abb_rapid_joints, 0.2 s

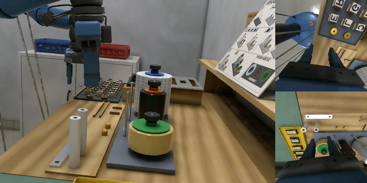R joints 16 -7 115 2 -102 -25, 397 -299 184, 11 1 -99, -17 99 -1, 40. L joints -33 -24 111 0 -87 -51, 247 106 83, -1 1 -100, 99 10 -1, 52. Torso joints 843. Base. Camera 525 -860 303, -5 97 -24, 99 7 8
T_ROB_R: MoveAbsJ [16.3,-7.1,115.2,2.3,-102.4,-25.3], vmax, fine, tool0;
T_ROB_R: g_MoveTo 40.2;
T_ROB_L: MoveAbsJ [-33.5,-24.0,110.9,0.0,-87.4,-50.8], vmax, fine, tool0;
T_ROB_L: g_MoveTo 52.2;
Set_torso [843.1];
Set_base [0.0,0.0,0.0];

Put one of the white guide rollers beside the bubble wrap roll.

T_ROB_R: MoveAbsJ [19.1,-9.0,114.1,2.5,-98.6,-23.5], vmax, fine, tool0;
Set_base [-0.1,-0.1,0.0];
